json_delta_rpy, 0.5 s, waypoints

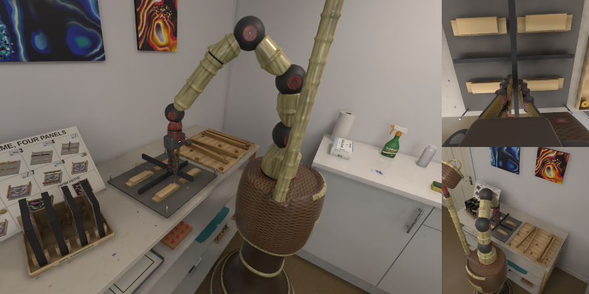R 469 219 952, 0 -1 -100, -1 -100 1, 11. Base. Camera -107 872 1515, 41 -79 -45, -86 -50 10

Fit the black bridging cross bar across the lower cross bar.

{"arm": {"position": {"x": -0.1, "y": 3.2, "z": -8.4}, "rotation": {"roll": 0.7, "pitch": 0.1, "yaw": 0.0}, "grip": 0.00}}
